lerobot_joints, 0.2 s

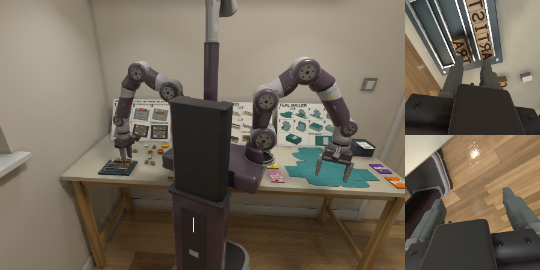R joints 74 -3 40 108 0 36 -75, 140 -476 147, 0 0 -100, 0 -100 0, 94. L joints 106 22 27 109 0 21 -21, -35 511 67, 0 1 -100, 100 -7 0, 30. Torso joints 681. Base. Camera -788 -321 674, 82 40 -41, 44 -90 1
{"right_j1.pos": 74.5, "right_j2.pos": -3.3, "right_j3.pos": 39.8, "right_j4.pos": 107.7, "right_j5.pos": 0.4, "right_j6.pos": 36.0, "right_j7.pos": -74.9, "right_grip.pos": 100, "left_j1.pos": 106.3, "left_j2.pos": 21.6, "left_j3.pos": 27.5, "left_j4.pos": 109.2, "left_j5.pos": 0.0, "left_j6.pos": 21.2, "left_j7.pos": -20.6, "left_grip.pos": 32, "t1.pos": 680.7, "forward.pos": 0.0, "left.pos": 0.0, "turn_left.pos": 0.0}

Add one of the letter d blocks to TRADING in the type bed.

{"right_j1.pos": 74.5, "right_j2.pos": -3.3, "right_j3.pos": 39.8, "right_j4.pos": 107.7, "right_j5.pos": 0.4, "right_j6.pos": 36.0, "right_j7.pos": -74.9, "right_grip.pos": 100, "left_j1.pos": 103.0, "left_j2.pos": 16.8, "left_j3.pos": 30.1, "left_j4.pos": 115.9, "left_j5.pos": -0.4, "left_j6.pos": 17.2, "left_j7.pos": -40.9, "left_grip.pos": 34, "t1.pos": 680.8, "forward.pos": 0.0, "left.pos": -0.1, "turn_left.pos": 0.0}
